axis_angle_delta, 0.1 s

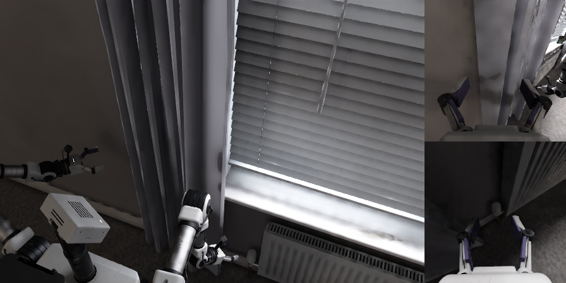R 555 -311 370, 69 -44 -57, -53 -85 0, 64. L 536 274 761, 74 -67 -7, -67 -74 -2, 96. Camera -379 -598 2021, 66 27 -70, 38 -92 1

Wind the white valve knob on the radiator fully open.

right position: -0.1 0.0 -2.0
left position: 0.1 -0.1 -1.9; rotation: 0.79 -0.61 0.03 0.1
